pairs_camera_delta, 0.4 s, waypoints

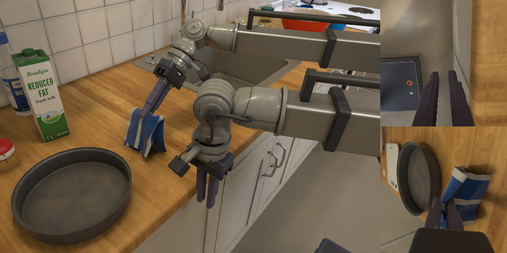R -108 -30 698, -51 85 -8, 39 32 86, 7. L 33 153 596, -3 80 60, -78 -39 48, 14. Camera 1398, 3 -80 -59

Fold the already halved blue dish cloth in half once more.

R: position x=-11 y=-33 z=-44 rotation rx=-11.3 ry=-5.9 rz=+7.6 grip=-1 | L: position x=+0 y=+0 z=+0
